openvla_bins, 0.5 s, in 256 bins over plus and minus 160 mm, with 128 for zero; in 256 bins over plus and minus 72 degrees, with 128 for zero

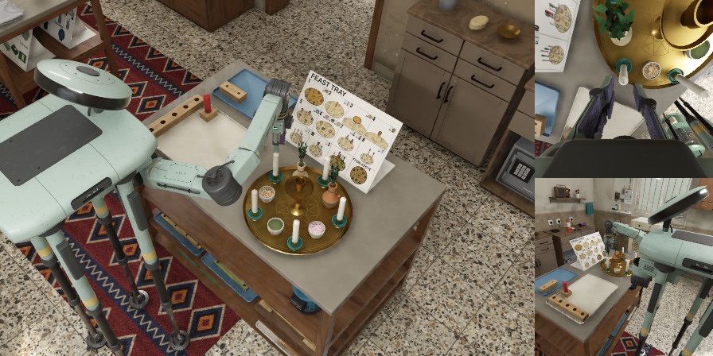R 35 -120 1863, 0 63 78, -24 75 -61, 31. Base. Camera 2377, 1 -63 -78

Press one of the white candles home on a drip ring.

191 103 87 129 141 145 65 128 128 128
